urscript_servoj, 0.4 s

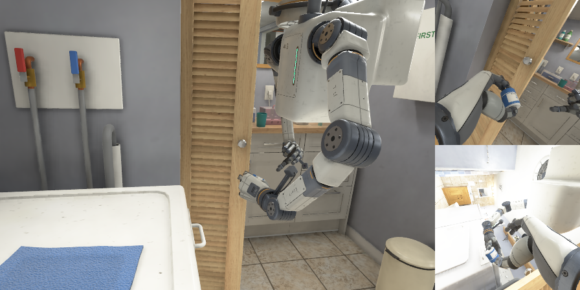R joints -42 47 -53 77 0 78 -54, 24 -97 928, 74 58 -35, -25 71 66, 66, tips 15 7 125, 24 87 125, 6 87 125, -10 40 67, -21 39 60. L joints 17 42 -92 78 9 47 74, 168 -10 901, -44 -84 -32, -79 53 -30, 39, tips 16 -18 125, 24 -72 125, 7 -73 125, -10 -43 56, -22 -42 51. Torso joints 738. Camera 471 789 1256, -19 -95 -26, -98 19 4
servoj([-0.7351, 0.8143, -0.9226, 1.3483, -0.0047, 1.3662, -0.9507]) # right
rq_move(80) # right
set_thumb([0.015, 0.007, 0.125]) # right
set_index([0.024, 0.087, 0.125]) # right
set_middle([0.006, 0.087, 0.125]) # right
set_ring([-0.010, 0.040, 0.067]) # right
set_little([-0.021, 0.039, 0.060]) # right
servoj([0.2945, 0.7288, -1.6015, 1.3693, 0.1629, 0.8287, 1.2985]) # left
rq_move(151) # left
set_thumb([0.016, -0.018, 0.125]) # left
set_index([0.024, -0.072, 0.125]) # left
set_middle([0.007, -0.073, 0.125]) # left
set_ring([-0.010, -0.043, 0.056]) # left
set_little([-0.022, -0.042, 0.051]) # left
set_torso([0.738])

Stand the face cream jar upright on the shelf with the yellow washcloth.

servoj([-0.7658, 0.6913, -0.9560, 1.3213, 0.1103, 1.3132, -0.8059]) # right
set_thumb([0.015, 0.006, 0.125]) # right
set_index([0.024, 0.088, 0.125]) # right
servoj([0.2295, 0.6387, -1.6618, 1.1936, 0.1059, 0.9724, 1.2783]) # left
rq_move(190) # left
set_thumb([0.019, -0.051, 0.115]) # left
set_index([0.022, -0.056, 0.121]) # left
set_middle([0.006, -0.057, 0.120]) # left
set_ring([-0.010, -0.043, 0.055]) # left
set_little([-0.021, -0.041, 0.051]) # left
